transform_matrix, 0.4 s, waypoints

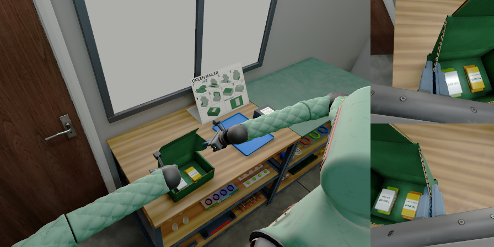R 666 -142 171, 66 28 -69, 43 -90 4, 2. L 648 122 170, 70 -17 -69, -28 -96 -4, 2. Base. Camera 50 389 1022, 62 -42 -66, -56 -83 0
right matrix: 0.615 0.426 0.663 0.666 0.323 -0.904 0.281 -0.142 0.719 0.042 -0.694 0.171; gripper: 0.002
left matrix: 0.657 -0.281 0.700 0.648 -0.225 -0.959 -0.174 0.122 0.720 -0.043 -0.693 0.170; gripper: 0.002
base: 0.000 0.000 0.000

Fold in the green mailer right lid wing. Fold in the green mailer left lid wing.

right matrix: 0.628 0.012 0.778 0.652 -0.003 -1.000 0.017 -0.116 0.778 -0.013 -0.628 0.162; gripper: 0.000
left matrix: 0.619 0.134 0.774 0.638 0.096 -0.991 0.094 0.094 0.779 0.016 -0.627 0.163; gripper: 0.000
base: 0.000 0.000 -0.001
